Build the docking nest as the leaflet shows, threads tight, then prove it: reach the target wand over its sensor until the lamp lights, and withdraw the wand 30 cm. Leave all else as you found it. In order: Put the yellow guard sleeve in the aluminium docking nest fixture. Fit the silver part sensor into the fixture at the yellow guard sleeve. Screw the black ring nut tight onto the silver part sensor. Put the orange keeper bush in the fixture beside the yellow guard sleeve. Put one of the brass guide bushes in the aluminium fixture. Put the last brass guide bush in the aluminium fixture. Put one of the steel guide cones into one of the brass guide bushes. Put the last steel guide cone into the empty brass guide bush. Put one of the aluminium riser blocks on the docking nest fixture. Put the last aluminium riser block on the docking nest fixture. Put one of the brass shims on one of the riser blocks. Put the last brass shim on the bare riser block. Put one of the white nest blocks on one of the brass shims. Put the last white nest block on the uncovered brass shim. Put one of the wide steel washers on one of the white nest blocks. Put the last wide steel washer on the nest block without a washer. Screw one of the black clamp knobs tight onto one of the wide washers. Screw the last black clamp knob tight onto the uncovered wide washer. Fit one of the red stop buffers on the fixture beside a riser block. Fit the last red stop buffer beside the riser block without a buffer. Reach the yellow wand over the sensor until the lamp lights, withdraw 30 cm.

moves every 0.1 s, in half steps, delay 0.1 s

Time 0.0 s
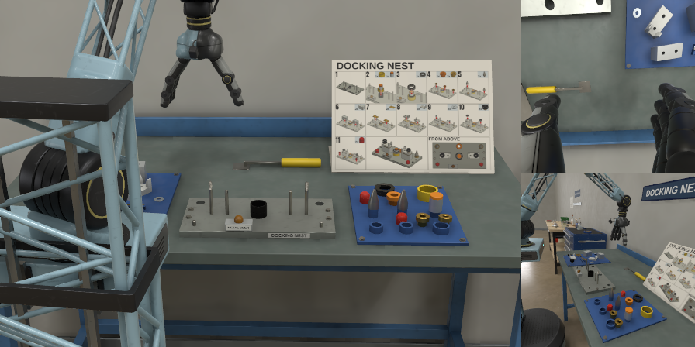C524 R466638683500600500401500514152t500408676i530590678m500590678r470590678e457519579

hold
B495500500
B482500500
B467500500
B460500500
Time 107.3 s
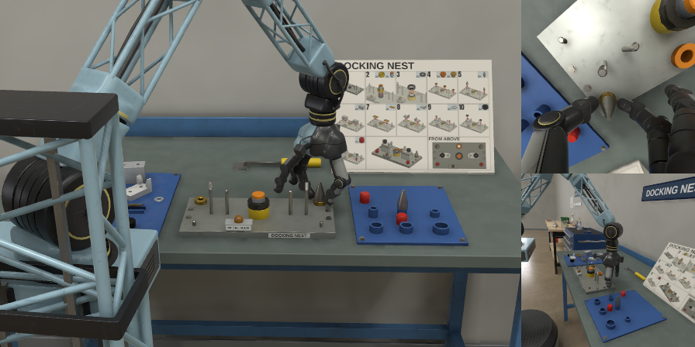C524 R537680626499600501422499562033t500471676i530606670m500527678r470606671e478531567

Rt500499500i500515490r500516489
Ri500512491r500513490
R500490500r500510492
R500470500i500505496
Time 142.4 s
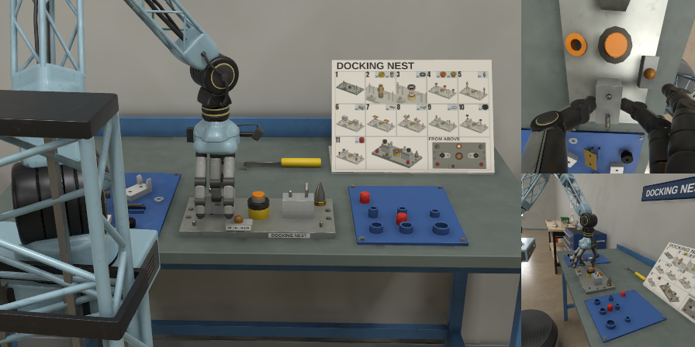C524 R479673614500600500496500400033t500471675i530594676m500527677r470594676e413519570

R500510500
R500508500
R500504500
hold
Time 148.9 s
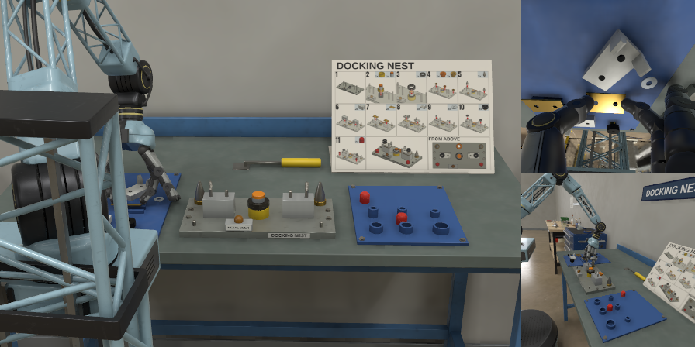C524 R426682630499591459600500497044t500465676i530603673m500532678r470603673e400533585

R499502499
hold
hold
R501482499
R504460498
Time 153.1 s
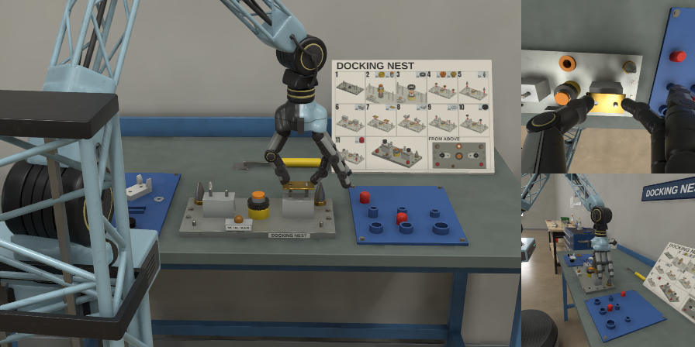C524 R525663614500600500600500495044t500465676i530605672m500532678r470600675e449520567

R500512500
R500512500
R499512499
R499510499
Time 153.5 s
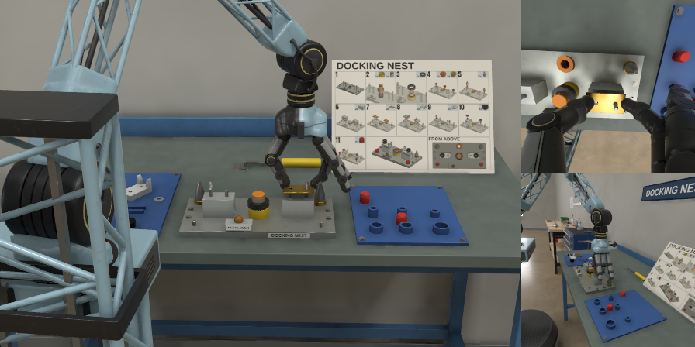C524 R525665614500600500600500495044t500465676i530605672m500532678r470600675e450521568

R500510500
R500510500
R500510500
R500506500
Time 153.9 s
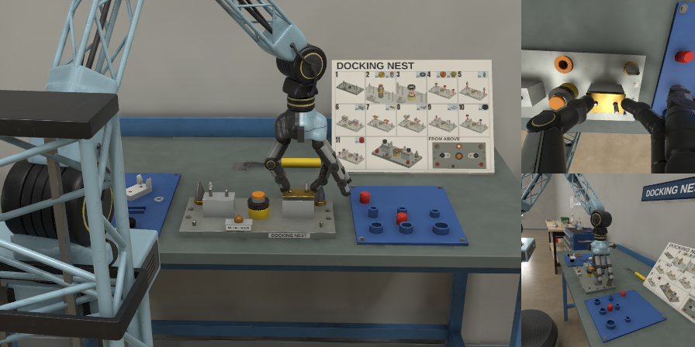C524 R525668614500600500600500495044t500465676i530605672m500532678r470600675e451522570

R500502500
R500500500
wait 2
Rt500508498i500505496m500487497r500503498
Rt500504499i500510493m500494498r500511493
Rt500499500i500518487m500501500r500519487
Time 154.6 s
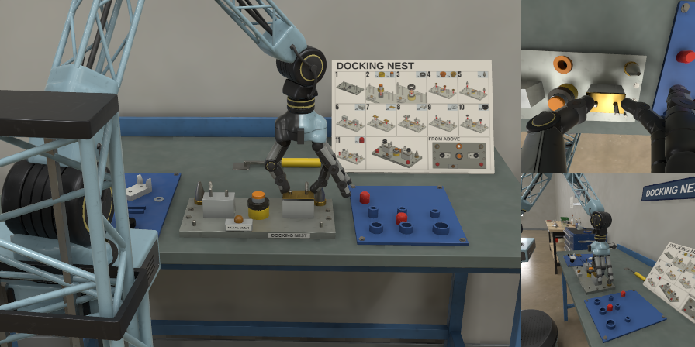C524 R525668614500600500600500495044t500465676i530605672m500532678r470601674e451522570

Rt500498500i500516488m500504500r500516489
Rt500497500r500515489
Rr500510492
R500490500i500505496
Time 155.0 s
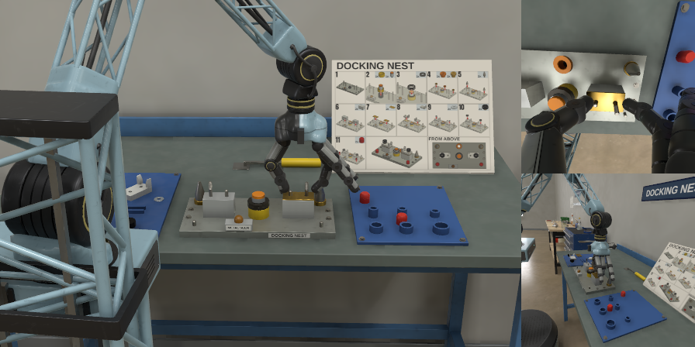C524 R525668614500600500600500495048t500463676i530619662m500535678r470621660e451522570

R500472500i500505496
R499452499i500505496
R496438499501498501500
R477442501500492500500t500503500m500497500
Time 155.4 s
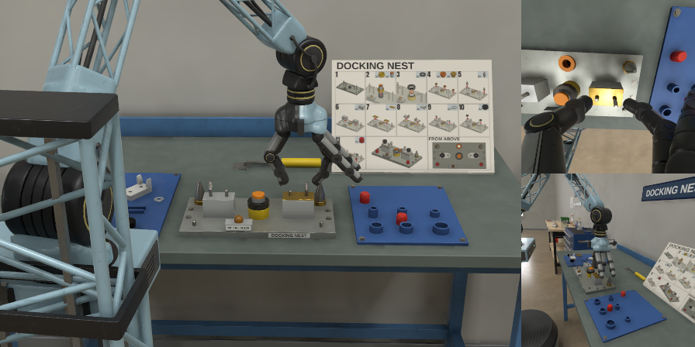C524 R525662614501600500600499495050t500462676i530623658m500536678r470623658e449520567

R448456504500480500500t500507500m500494500
R413476508499470501500t500510500m500490500
R396490509499462501500t500501500m500498500r500501499
R387500509499458501500t500504499i500497503m500493498r500499500
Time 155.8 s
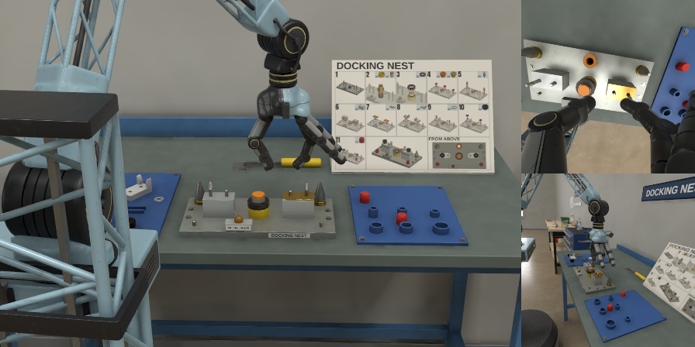C524 R513654615500600501599500510037t500469676i530625657m500529678r470623658e443514559

R384506510500458500500t500501500i500500499m500499500r500502498e456478469
R383510508500458500500t500504501m500496501
R384512510499458501500i500501499
R384514510499460501500t500501500m500499500
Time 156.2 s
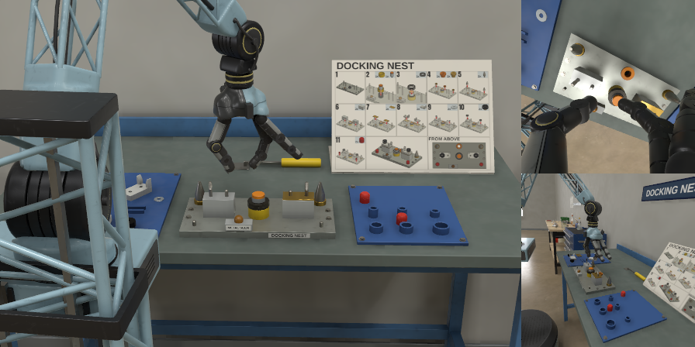C524 R489655616501600501592499539033t500470676i530621660m500526678r470622660e434509552

R386516511499460501500t500506499i500502498m500492498r500501499
R384516510500458500500t500502500i500504496m500499500r500503497
R386518508500458500500
R386518508500460503500r500504496
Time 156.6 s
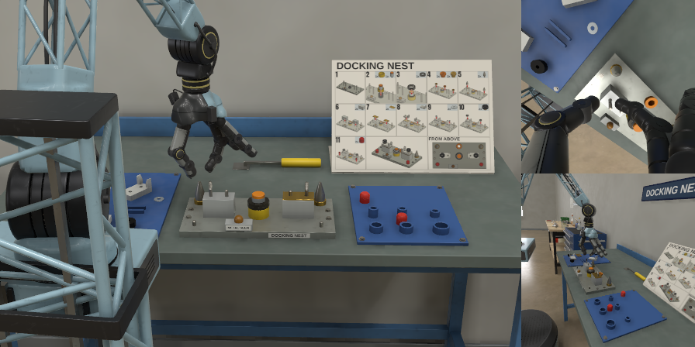C524 R467659618501600500577499564025t500474676i530621661m500522677r470621660e428507548

R386520508500460503500
R386520508499460501500r500504496
R386520508499458501500r500505496
R387520509500458503500
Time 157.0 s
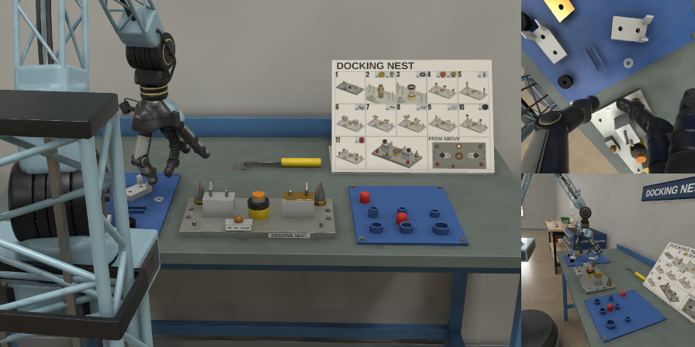C524 R440663620501600500552500585027t500473676i530621660m500524678r470622659e422507547

R387522509501460501500r500503497
R386522508501460501500
R386524508499460501500
R389524508499460501500
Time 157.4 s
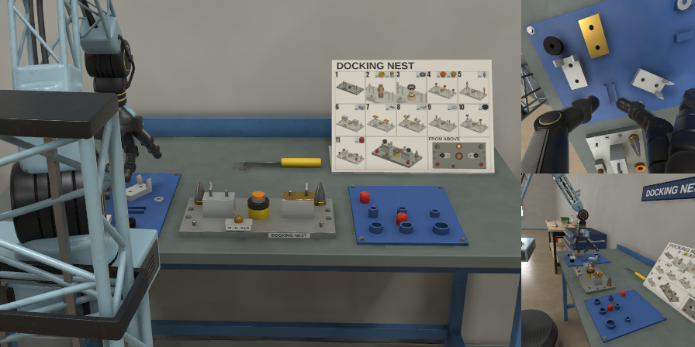C524 R418668622501600500526500597027t500473676i530621660m500524678r470625657e415508550

R392524511500462503500
R404520508501466501500
R427516504501474501500
R455508503501482501500
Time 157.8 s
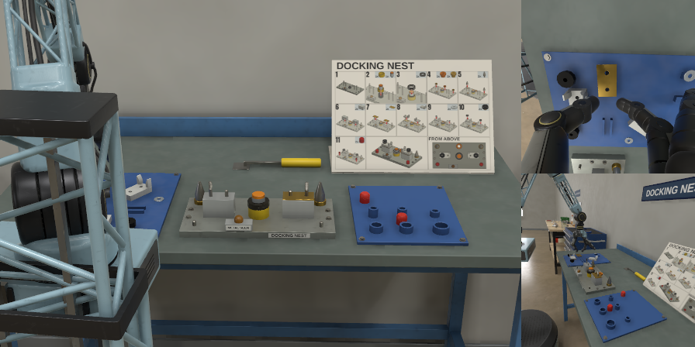C524 R400672624501600500504500600027t500473676i530621660m500524678r470625657e410510554

R480504501
hold
hold
hold
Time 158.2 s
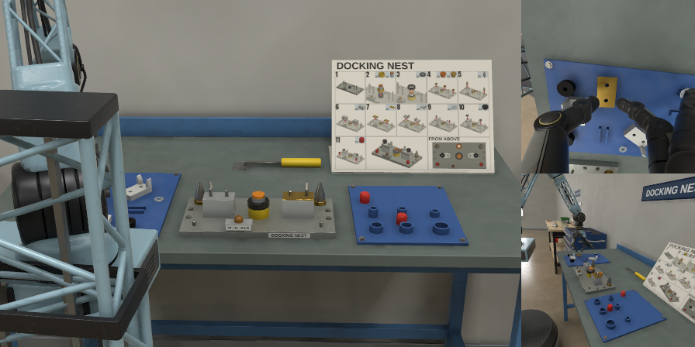C524 R396673624500600500499500600027t500473676i530621660m500524678r470625657e408511555

R500512500
R500524500
R500530500
R500526500
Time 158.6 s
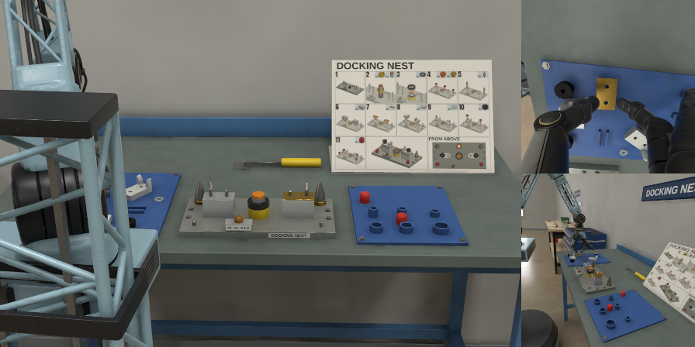C524 R396676624500600500499500600027t500473676i530621660m500524678r470625657e408512557

R501522499
R500520500
hold
hold
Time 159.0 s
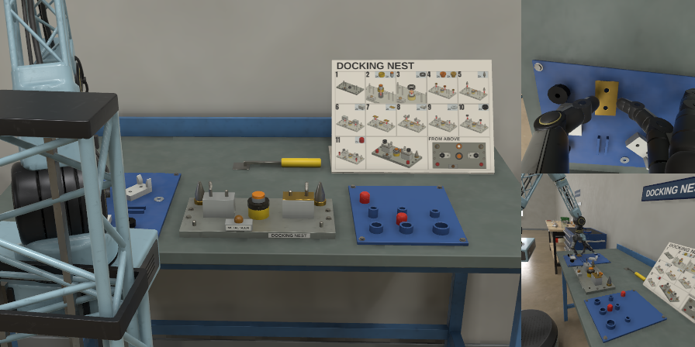C524 R396680624500600500499500600027t500473676i530621660m500524678r470625657e407514561

hold
Rt500504500i500504497m500496500
Rt500506500m500495500
Rm500495500
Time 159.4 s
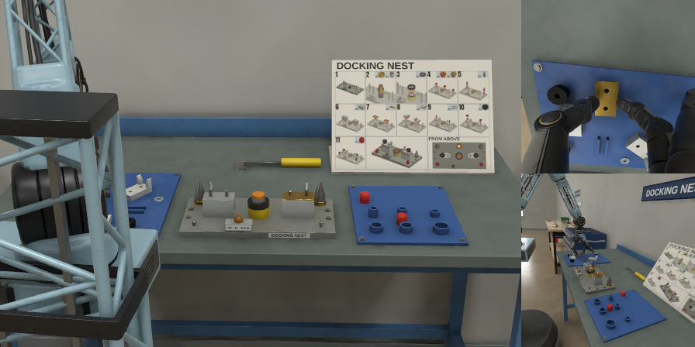C524 R396680624500600500499500600024t500475676i530623659m500523678r470625657e407514561

Rt500506500m500495500
Rt500506500m500495500
Rt500506500m500495500
Rt500503498i500499501m500495498r500499501
Rt500506497i500495505m500490496r500494505
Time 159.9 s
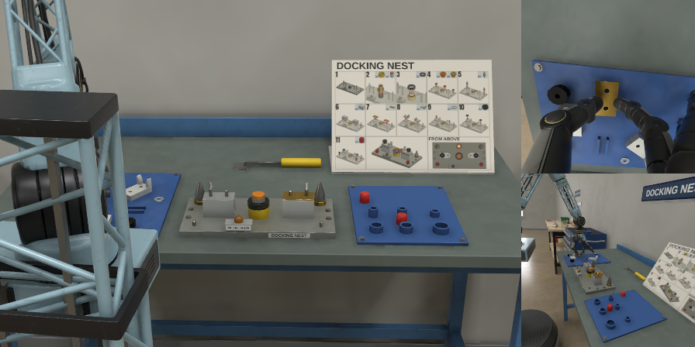C524 R396680624500600500499500600016t500480677i530625657m500519679r470625657e407514561

Rt500510495i500493506m500484493r500493506
Ri500493506r500493506
Ri500490508r500492506
Ri500493505r500492506
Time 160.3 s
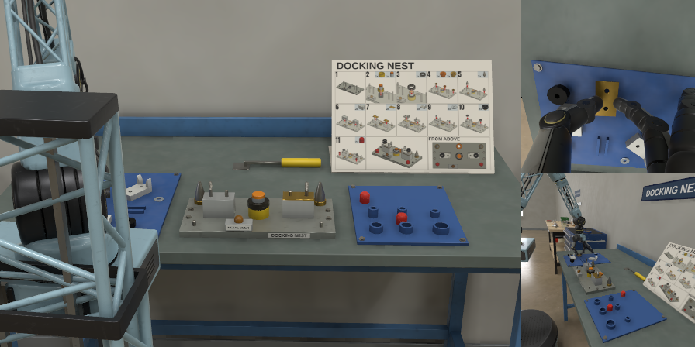C524 R396680624500600500499500600016t500480676i530617664m500519679r470619662e407514561

Ri500494504r500492506
Rr500492505
Ri500496502r500492505
R500498500i500495503r500492505
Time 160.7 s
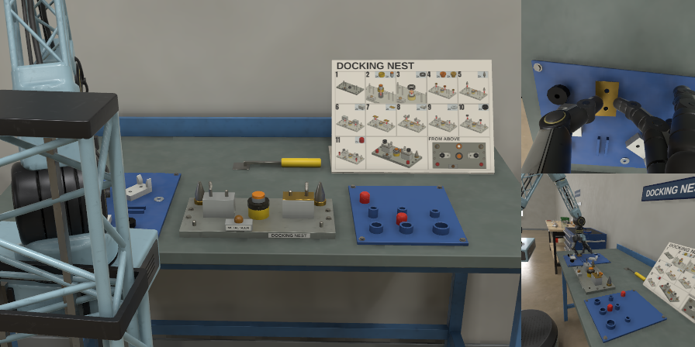C524 R396680624500600500499500600016t500480676i530609670m500519679r470610669e407514561

R503482500i500495503r500492505
R508460500i500494503r500493504
R531438495
R556430494499502501500
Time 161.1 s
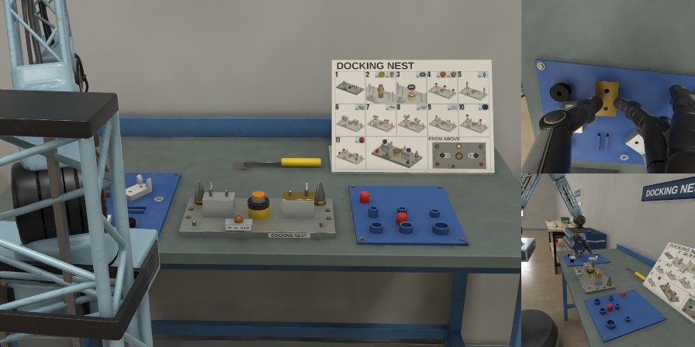C524 R396677624500600500499500600016t500480676i530603673m500519679r470600674e408513558

R586436491i500496502
R603448490
R610462488499502499500
R611468489i500497501r500499500
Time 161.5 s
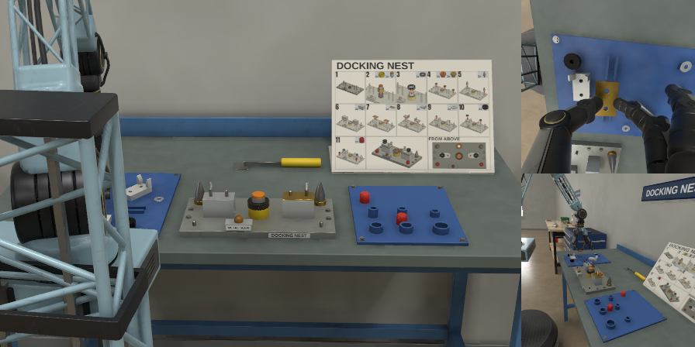C524 R411664622499600500499500600016t500480676i530598675m500519679r470598675e417507547

R614476489499502499500
R615480488
R617484486499502499500i500499500r500498501
R615486488
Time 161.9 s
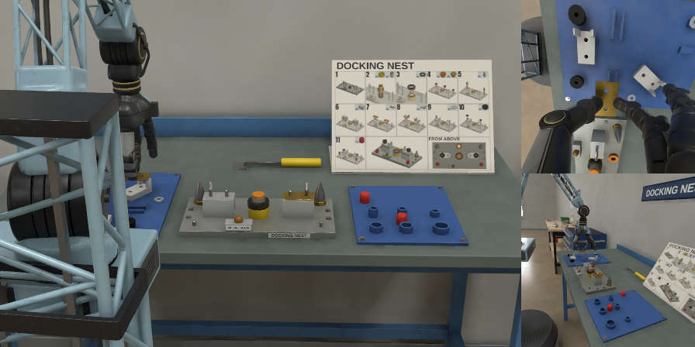C524 R434659620499600500501500600016t500480676i530595676m500519679r470597675e424505542

R615488488501504499500
R615492488e523504504
R611494486
R603498490499502499500
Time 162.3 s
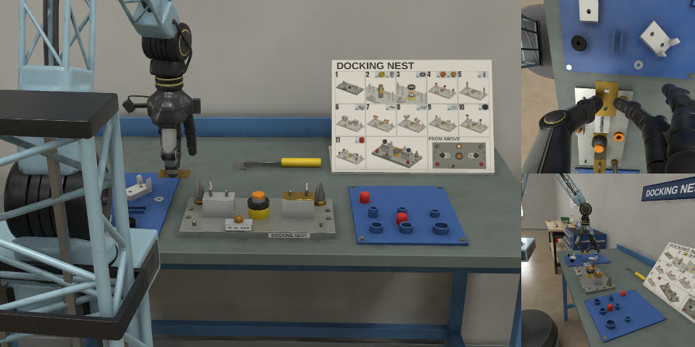C524 R457656617499600500503500600016t500480676i530594676m500519679r470595676e430505541

R589502491
R573504493
R547510496
R525516499
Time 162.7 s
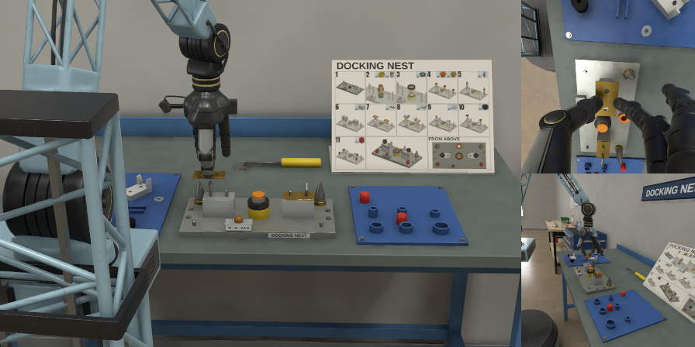C524 R476657615499600500504500600016t500480676i530594676m500519679r470595676e435506544

R508512500
hold
hold
hold
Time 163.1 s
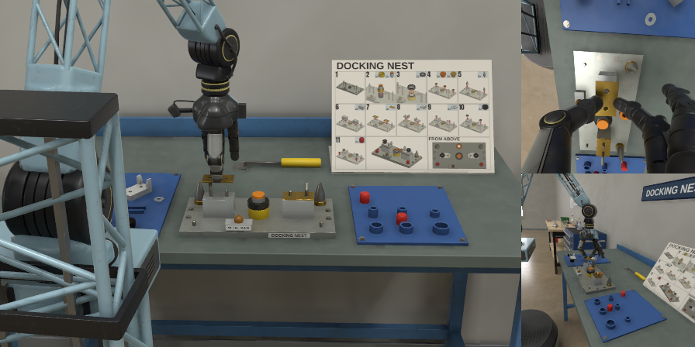C524 R479659615500600500504500600016t500480676i530594676m500519679r470595676e437507546

R500500500
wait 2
R500502500
R500506500
R500508500
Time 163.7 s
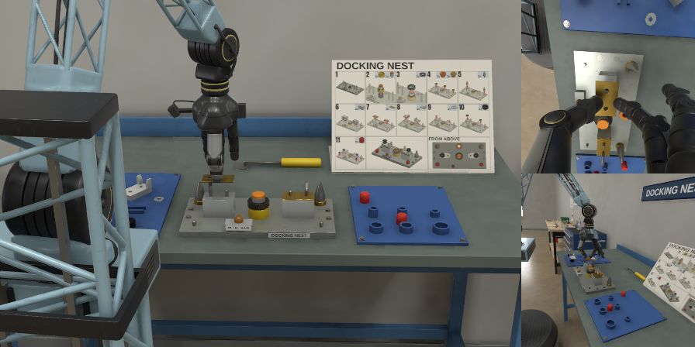C524 R479659615500600500504500600016t500480676i530594676m500519679r470595676e437507546

R500510500
R500512500
R500512500
R500512500
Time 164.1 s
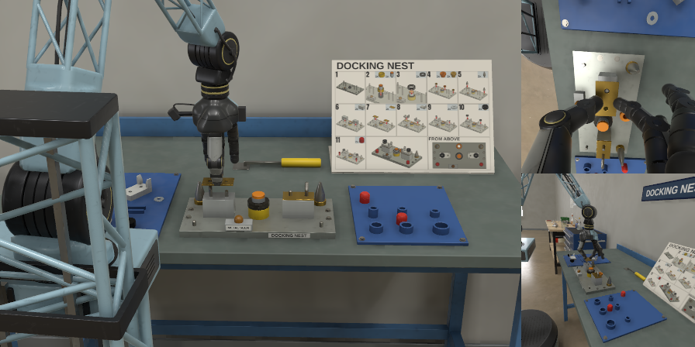C524 R479661615500600500504500600016t500480676i530594676m500519679r470595676e437508548

R499510499
R499510499
R500510500
R500512500
